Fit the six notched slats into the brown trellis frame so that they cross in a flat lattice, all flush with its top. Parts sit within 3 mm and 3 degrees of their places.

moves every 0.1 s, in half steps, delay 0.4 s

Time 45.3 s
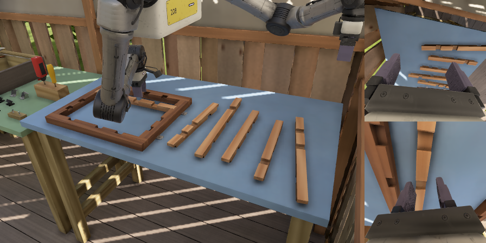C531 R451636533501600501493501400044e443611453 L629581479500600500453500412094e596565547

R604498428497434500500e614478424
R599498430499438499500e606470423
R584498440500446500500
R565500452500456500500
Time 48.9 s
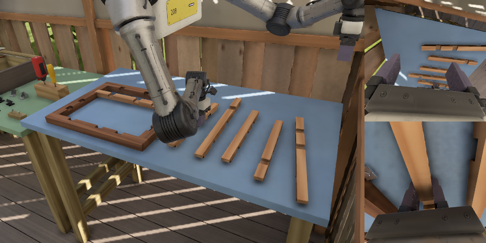C531 R507650495500600500584500445028e491600415 L629581479500600500453500412094e596565547

R500482500
hold
hold
hold
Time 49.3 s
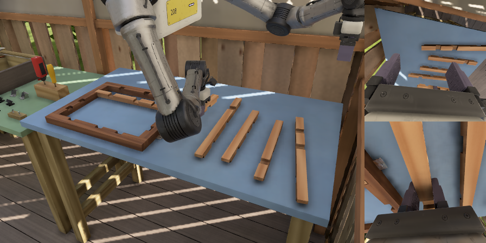C531 R507639495500600501584500445028e493599414 L629581479500600500453500412094e596565547

R490500504
R479500510
R457500520500498500500
R439500527
R418500536500498500500e470522535
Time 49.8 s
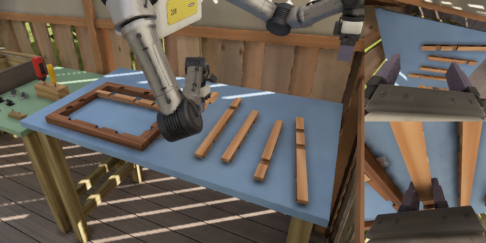C531 R507638495500600500584500445028e493599415 L629581479500600500453500412094e596565547

R401498545500498500500e463526545
R394496552500496500500e456530555
R389498553e449530559
R387496553499498501500e443526562
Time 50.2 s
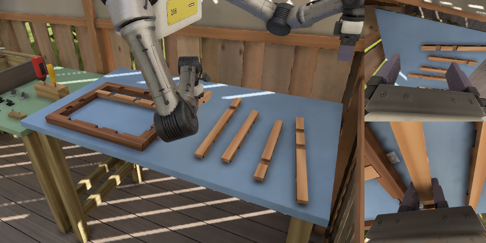C531 R497638500500600500584500446028e488603420 L629581479500600500453500412094e596565547

R385496552e440522562
R387498550501496501500
R389502547
R391502546500496500500
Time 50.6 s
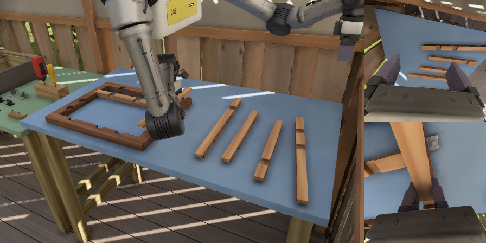C531 R474638510500600500585500448028e477609432 L629581479500600500453500412094e596565547

R389500547e405504552
R388500549501498501500e367494542
R384500547501498501500e344480533
R384498547500496500500e344464533
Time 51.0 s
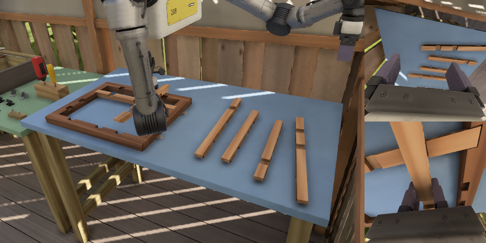C531 R450638521500600500586500450028e463612445 L629581479500600500453500412094e596565547

R391496549e351450535
R399498546500498500500e370444533
R408500541500498500500e394444529
R429500531e435460525
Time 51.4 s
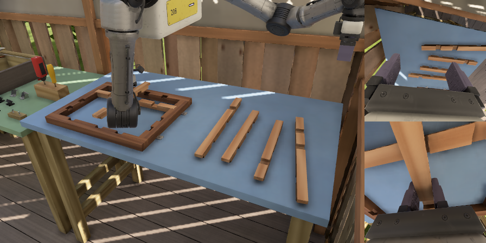C531 R425638531499600500587501451028e433608453 L629581479500600500453500412094e596565547

R450502521501498501500e469478520
R474502511
R489502506
R494500503500500500500
